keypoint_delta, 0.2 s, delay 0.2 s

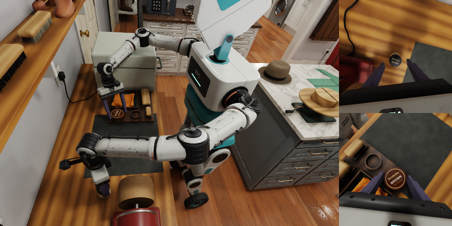R -211 786 749, 21 94 -27, -79 0 -62, 84. L -183 742 320, 0 100 0, -51 0 86, 80. Base. Camera 830, 8 71 70, 99 -11 0

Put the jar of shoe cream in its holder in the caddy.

R500494501508500506491501493 L499507500 B500500500
